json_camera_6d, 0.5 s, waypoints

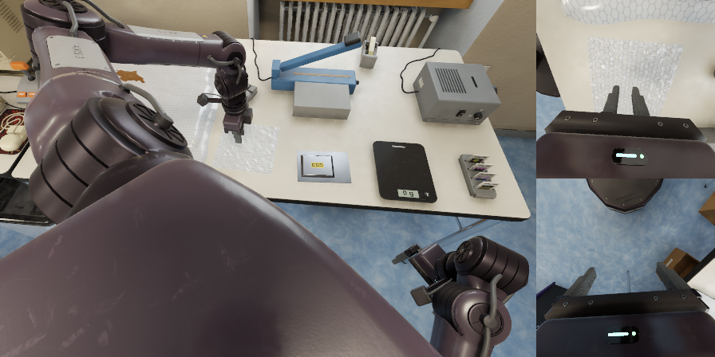R 327 231 560, 0 50 87, -50 -75 43, 110. L -90 -136 815, 0 49 87, 17 -86 48, 22. Camera 1455, 0 -49 -87
{"right": {"position": [0.327, 0.231, 0.560], "rotation": [-0.867, 0.433, -0.247, -0.499, -0.752, 0.431], "gripper": 0.110}, "left": {"position": [-0.090, -0.136, 0.815], "rotation": [-0.986, -0.144, 0.083, 0.167, -0.859, 0.484], "gripper": 0.022}}

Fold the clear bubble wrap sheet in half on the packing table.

{"right": {"position": [0.327, 0.232, 0.561], "rotation": [-0.867, 0.433, -0.248, -0.499, -0.751, 0.432], "gripper": 0.110}, "left": {"position": [-0.071, -0.122, 0.870], "rotation": [-0.987, -0.138, 0.080, 0.159, -0.859, 0.487], "gripper": 0.022}}
